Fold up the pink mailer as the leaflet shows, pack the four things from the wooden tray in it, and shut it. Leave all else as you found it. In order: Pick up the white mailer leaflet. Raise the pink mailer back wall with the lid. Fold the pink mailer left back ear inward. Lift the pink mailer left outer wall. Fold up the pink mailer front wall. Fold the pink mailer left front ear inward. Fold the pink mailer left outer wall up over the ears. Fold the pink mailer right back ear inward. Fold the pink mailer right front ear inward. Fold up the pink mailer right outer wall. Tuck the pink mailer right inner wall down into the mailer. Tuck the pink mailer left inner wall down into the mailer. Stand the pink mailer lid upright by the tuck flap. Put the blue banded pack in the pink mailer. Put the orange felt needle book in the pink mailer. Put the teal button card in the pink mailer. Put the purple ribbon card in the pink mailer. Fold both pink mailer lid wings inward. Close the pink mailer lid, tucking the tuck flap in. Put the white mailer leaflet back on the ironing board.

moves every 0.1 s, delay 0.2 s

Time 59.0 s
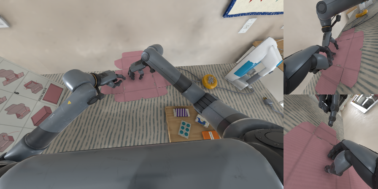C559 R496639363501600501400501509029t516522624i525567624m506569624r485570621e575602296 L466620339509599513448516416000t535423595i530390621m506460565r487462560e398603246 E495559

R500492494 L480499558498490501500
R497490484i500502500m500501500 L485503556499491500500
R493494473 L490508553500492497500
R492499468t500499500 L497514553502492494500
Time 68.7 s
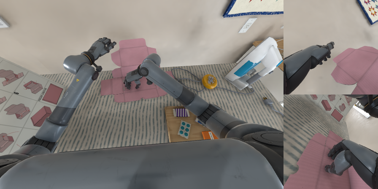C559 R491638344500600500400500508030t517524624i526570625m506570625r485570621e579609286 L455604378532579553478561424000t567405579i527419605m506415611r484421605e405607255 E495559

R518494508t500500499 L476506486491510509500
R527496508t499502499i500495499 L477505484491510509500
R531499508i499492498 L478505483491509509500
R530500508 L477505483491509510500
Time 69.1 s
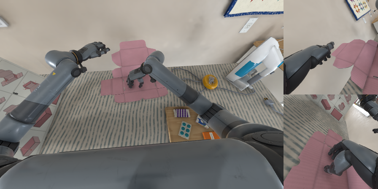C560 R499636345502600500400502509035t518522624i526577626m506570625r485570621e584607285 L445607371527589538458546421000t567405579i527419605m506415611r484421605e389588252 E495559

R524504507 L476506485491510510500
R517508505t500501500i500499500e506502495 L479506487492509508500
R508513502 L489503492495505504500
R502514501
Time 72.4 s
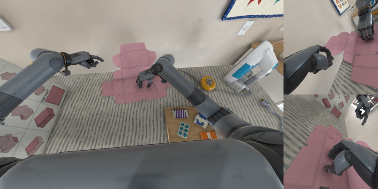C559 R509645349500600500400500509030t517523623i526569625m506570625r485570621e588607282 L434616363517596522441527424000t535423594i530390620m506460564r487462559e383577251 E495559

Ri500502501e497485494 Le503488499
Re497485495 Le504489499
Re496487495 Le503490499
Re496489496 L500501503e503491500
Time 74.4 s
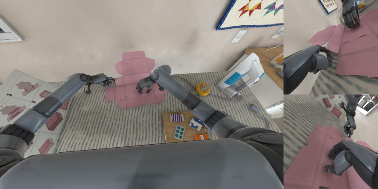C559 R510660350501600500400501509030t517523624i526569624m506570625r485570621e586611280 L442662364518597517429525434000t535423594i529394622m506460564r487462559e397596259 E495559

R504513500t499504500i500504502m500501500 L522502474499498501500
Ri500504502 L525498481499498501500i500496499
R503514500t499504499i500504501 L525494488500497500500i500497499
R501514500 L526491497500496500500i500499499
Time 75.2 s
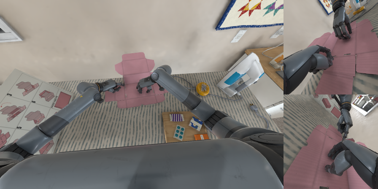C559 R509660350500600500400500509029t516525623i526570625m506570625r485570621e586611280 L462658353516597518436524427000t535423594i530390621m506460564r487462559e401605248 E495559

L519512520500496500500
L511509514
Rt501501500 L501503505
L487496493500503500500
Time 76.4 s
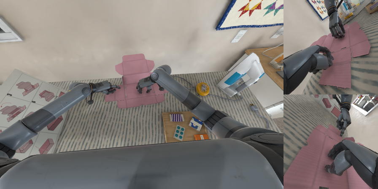C559 R509661349500600500400500508029t516524623i526569625m506570625r485570621e585611280 L448659347519597515421524444000t535423594i530389621m506460564r487462559e389591250 E495559

Ri500505502 L483503488499518500500
Rt501499501 L488505486499518500500
L493505485499518500500
R503514500 L498505483499517499500
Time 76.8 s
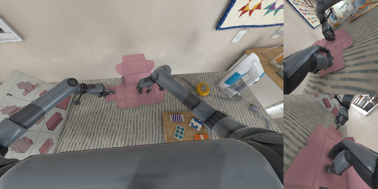C559 R509660349500600500400500508029t516524624i525569625m506570625r485570621e586611280 L440659340522597509409524467000t535423594i530390621m506460564r487462559e389589250 E495559

Ri501506501 L504506482499517499500
Rt502498500i501507501 L516507483499517500500
L526507489499515501500
L522505506499509501500
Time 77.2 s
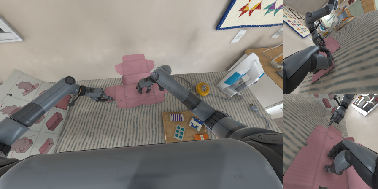C559 R509660350500600500400500508029t516524624i525569625m506570625r485570621e586611280 L443661331524597503403525491000t535423594i530390621m506460564r487462559e390590252 E495559

Ri501507501 L512502523499502500500
Ri501507500 L505501531499496500500
L504502532500492500500e509502518
Rt501497500 L510502528500492500500
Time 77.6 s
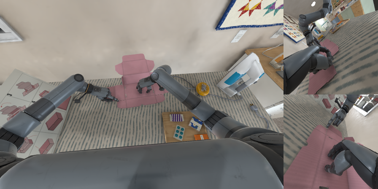C559 R509660349500600500400500508029t517525623i526570625m506570625r485570621e585611280 L449662338524597501403524496000t535423594i530390621m506460564r487462559e395594260 E495559

L518502523500492500500
L525502516500492500500
Rt501497501 L528502508500492500500
Ri500506502 L530501500500492500500
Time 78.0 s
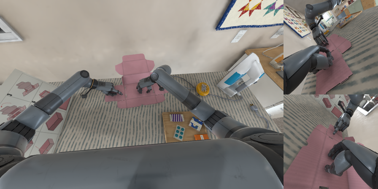C559 R509661349501600500400501508029t517524623i526570624m506570624r485570621e585611280 L456663347524597503404524484000t535423594i530390621m506460564r487462559e399595265 E495559

R502513500 L528502493500492500500
Rt501496501 L525504486501493500500
L521504483501494500500
L512503489
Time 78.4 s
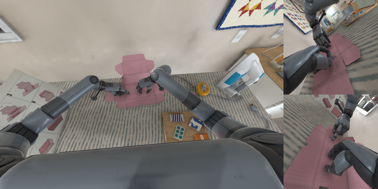C559 R509661349500600500400500508029t517524623i526570624m506570624r485570621e585611280 L469663344523597507407524474000t535423594i530390621m506460564r487462559e399598261 E495559

Rt501496501 L501502500
L485500514499503500500
L471498522499506500500
L463496518500507500500
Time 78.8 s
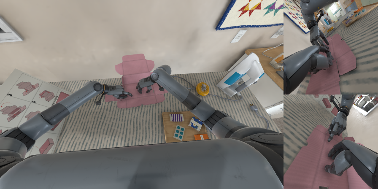C559 R509661350500600500400500508029t517524623i526570624m506570624r485570621e585611280 L469664343522597507407523473000t535423594i530390621m506460564r487462559e398598260 E495559

L460494510500506501500
L461485507498504504500e488483505
Rt501495501i501507502 L461478508498504508500e486477506
L457487503498503508500e487481501
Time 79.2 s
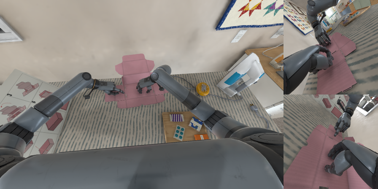C559 R509660350501600500400500508029t517524623i526570624m506570624r485570621e586611280 L452659347521598505404521480000t535423594i530390621m506460564r487462559e396592263 E495559

L451501498498501507500
L448507495498500508500
L450507495498500509500
L463510497497500509500
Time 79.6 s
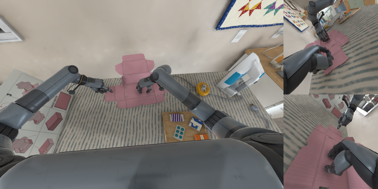C559 R509660350500600500400500508030t517523624i526569625m506570624r485570621e585611280 L431656346509600502402509483000t535423594i530390621m506460564r487462559e390586262 E495559

L478512499498500508500
L491509501499500505500
Rt500496501i501509501 L498504502
hold
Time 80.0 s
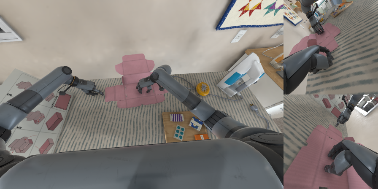C559 R509660349500600500400500508030t517523624i526569625m506570624r485570621e586611280 L419660344498600500402498483000t535423594i530390621m506460564r487462559e389584261 E495559

hold
hold
L500503502
L500505502
L500507502
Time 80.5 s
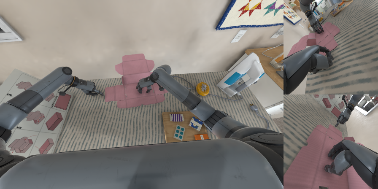C559 R509660350501600500400501508029t517524624i526570625m506570624r485570621e586611280 L419660345498600500402498482000t535423594i530390621m506460564r487462559e389584261 E495559

L500506502
L500506502
Rt500494501 L500506502
R500501502500500500500 L500501502
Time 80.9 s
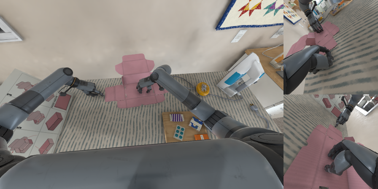C559 R509660350501600500400501508029t517524624i526570625m506570624r485570621e586611280 L419662344498600500402498482000t535423594i530390620m506460564r487462559e390585261 E495559

hold
Rt500499500i500504501
Rt500503499i500498500
Rt500504499i500497500
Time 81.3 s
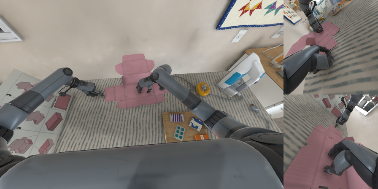C559 R509660349500600500400500508037t517519625i526576626m506570624r485570621e586610279 L419662344499600500402499483000t535423594i530390620m506460564r487462559e390585260 E495559

Ri500496499
Ri500495499 Li500501501
R502507500499500499500i500495499 L503502501
R503513500499500498500i500495499 L506502501
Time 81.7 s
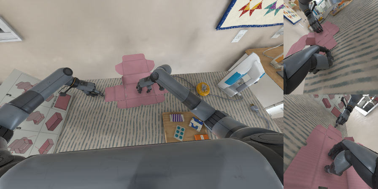C559 R509660349500600500400500508033t517523624i526574625m506570624r485570621e586611279 L419662344498600500402498483000t535423594i530389620m506460564r487462559e390585260 E495559

R503515499 L509502501
R504515499 L511503502
Rt500502500i500495500 L511503504i500499499
L511503504
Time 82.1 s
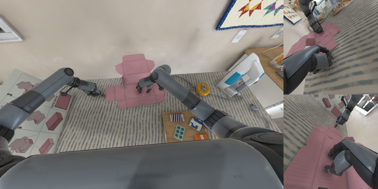C559 R509660350501600501400501508033t517522624i526572624m506570624r485570621e586611281 L422662345499600500402499483000t535423594i529392622m506460564r487462559e391586262 E495559

Rt500503500 L509504504
L507504504
R505515500499500498500t500504500i500495500 L506502503i501494498
Rt500505499 L505498503i501493498
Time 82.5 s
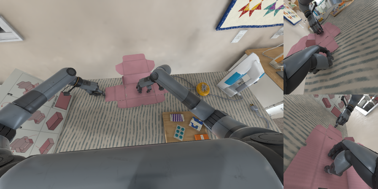C559 R509660350501600501400501509033t517521624i526571625m506570624r485570621e586611281 L424662345499600500401499483000t535423594i529398623m506460564r487462559e391586263 E495559

L505494503i501491498
R506515499t500506499 L505490504i501488496
L506489504i502485495
R506515499 L507489503i502484494
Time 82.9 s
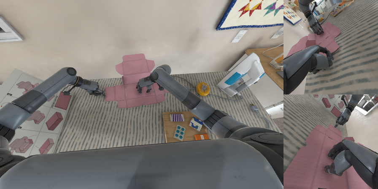C559 R509660350500600500400500509030t517524623i526570625m506570624r485570621e586611280 L425660345498600500402498483000t535423594i528400624m506460564r487462559e390585262 E495559

L509488504i502484494
Rt500502500 L510489504i502485495
L511490504i502483494
Rt500501500 L512491504i502482494
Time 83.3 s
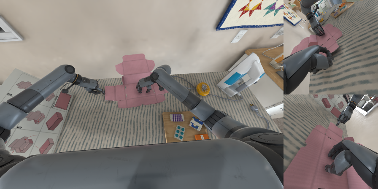C559 R509660350500600500400500509029t517525623i526570625m506570624r485570621e586611280 L426654345498600500402498483000t535423594i529398623m506460564r487462559e389583261 E495559

L510494504i502482493
Li502481492
L507503503i502480490
L504502503i501488494
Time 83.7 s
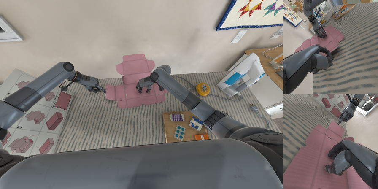C559 R509660350500600501400500509029t517525623i526570625m506570624r485570621e586611280 L428650346498600500402498483000t535423594i529391621m506460564r487462559e389582262 E495559

Rt500500501 Li501495497
Rt500499500 Li500500501
L502503503500499499500i500503502
Rt500498500 L505509507500499495500i500500499
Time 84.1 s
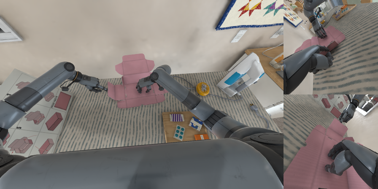C559 R509660350500600500400500509028t517526624i526570625m506570624r485570621e586611280 L429651346498600500402498483000t535423594i531376614m506460564r487462559e389582261 E495559

L507516509501500491500i500503501
Rt501498501 L509519507501500491500
Rt501497501 L510520504501500492500
Ri500495499 L512520504501500495500i500501501
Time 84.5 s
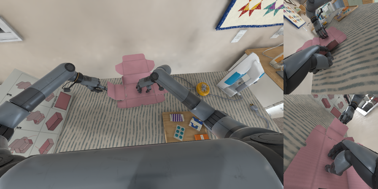C559 R509660350500600500400500509029t517525623i526570625m506570624r485570621e586611280 L431656348508600501402508482000t535423594i531381616m506460564r487462559e392587263 E495559

L513517504501500498500i500502501
L513511504i500503501
Rt501496500 L511505504500499501500i500504502
L511502504i500504502
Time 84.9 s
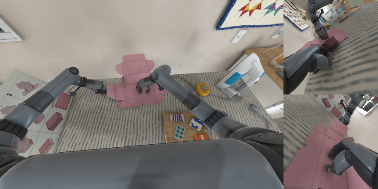C559 R509660350500600500400500509029t517525624i526570625m506570624r485570621e586611280 L436663349515599503403515483000t535423594i530383618m506460564r487462559e396592264 E495559

Rt501496501 L510499504499500501500i500505502
L507495503i500505502e498495503
Ri500496500 L505492502
L503490502
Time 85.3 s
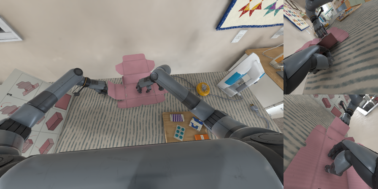C559 R509660350500600500400500509029t517524623i526569624m506570624r485570621e586611280 L440663349514599502403514482000t535423594i529390621m506460564r487462559e396591265 E495559

L504489503
Ri500496500 L504489503
Rt501495501 L505490503i500499499
L507491503i500498499
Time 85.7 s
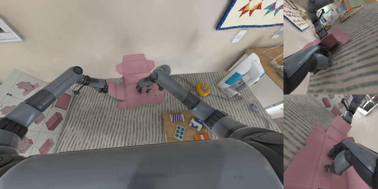C559 R509660350501600500400501509029t517525624i526570625m506570624r485570621e586611280 L441659350514599502403514482000t535423594i529393622m506460564r487462559e395590265 E495559

L510492504i500497499
Ri500497500 L515494505i500496499
L520497505i500496498
Rt501495501 L522498505
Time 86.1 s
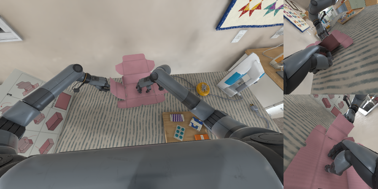C559 R509660350500600500400500509029t517524624i526569625m506570624r485570621e586611280 L444654350513599502403514482000t535423594i529392621m506460564r487462559e395589266 E495559

L520498506
Rt501494501 L519498506
L518497505
L517498504i500499500
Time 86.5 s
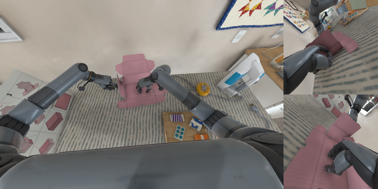C559 R509660350500600500400500509029t517524624i526569625m506570624r485570621e586611280 L452653352514599502403514482000t535423594i530390620m506460564r487462559e397590268 E495559

Ri500498500 L515500504
L514502504
L512503504i500496499
Rt501493500 L508502503
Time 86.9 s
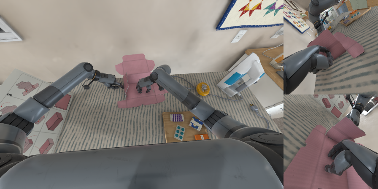C559 R509660350500600500400500509029t517524624i526569625m506570624r485570621e586611280 L459652353514599502403514482000t535423594i529392621m506460564r487462559e399591270 E495559

L504502503i501495498
hold
Ri500499500 L495500501i501494498
L475496497i501494498
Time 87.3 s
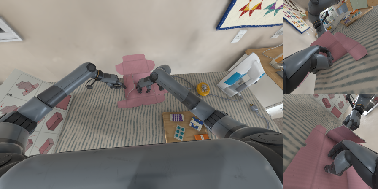C559 R509660350500600500400500509032t517522623i526569625m506570624r485570621e586611280 L461653353514599502403514482000t535423594i529392621m506460564r487462559e400591271 E495559

Rt500497501 L458490494e481485485
L456478494
L465466495i500501500
Rt499497501 L480455496500499499500i500503501
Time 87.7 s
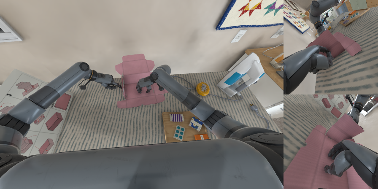C559 R509661350500600500400500509032t518522623i526570624m506570624r485570621e585611280 L448649351514599502403514482000t535423594i530386620m506460564r487462559e393586265 E495559

L491449498500498498500i500503501
L495447498499498498500
Rt499497501 L495453499499498498500
L498474501
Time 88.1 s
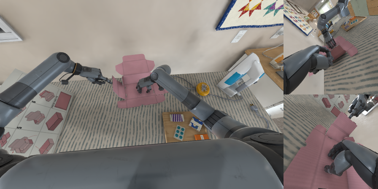C559 R509661350501600500400501509031t517523624i526571625m506570624r485570621e585611280 L440628348516599504403516480000t535423594i530389620m506460564r487462559e386577260 E495559

L500494502e498495500
Ri500497500 Le499496501
Rt498497500
hold
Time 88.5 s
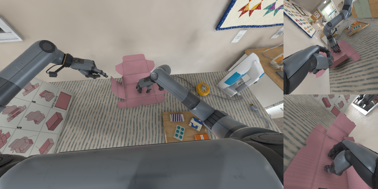C559 R509660350501600500400501509031t517523624i526571625m506570624r485570621e586611280 L439618348517599504404517479000t535423594i530389620m506460564r487462559e384573260 E495559

Ri500496500
hold
Rt498498500 L502501503
hold
hold
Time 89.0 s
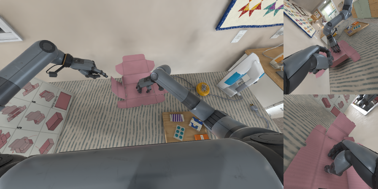C559 R509661350500600500400500509031t517522624i526570625m506570624r485570621e586611280 L439618348517598504404517479000t535423594i530389620m506460564r487462559e384573260 E495559

Rt498499501
Lt500503505i500501501m500500502
Rt498499501 Lt498520520i500502502m500500517r500502508
Rt498499500 Lt492547529i500503502m500483545r501498535
Lt488570524i500504502m500456555r498469557
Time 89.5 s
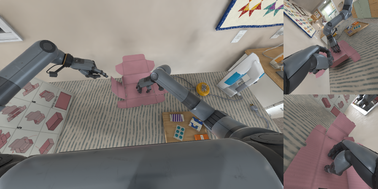C559 R509660350501600500400501509031t517523624i526571625m506570624r485570621e585611280 L439618348517599504404517479000t535428602i530390621m506461570r487463561e384573260 E495559

Rt497499500 Lt485565510m500437539r495432550
Lt488546498m500450514r495441525
Lt493523495r497467503
Ri500496500 Lm500490498r499485497
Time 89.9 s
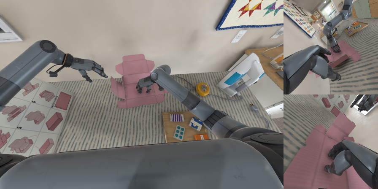C559 R509661350501600500400501509031t517523624i526570625m506570624r485570621e585611280 L439618348517599504404517479089t519503625i529393623m506403626r483408624e384573260 E495559

Lm500496499
Rt497500500 Lm500498500
R506511500i500496500 L505501504500500501500t500489502i499509502m500505501r500505500
R508501500 L516503508499500503500t500488502i499514501m500512500r501512500
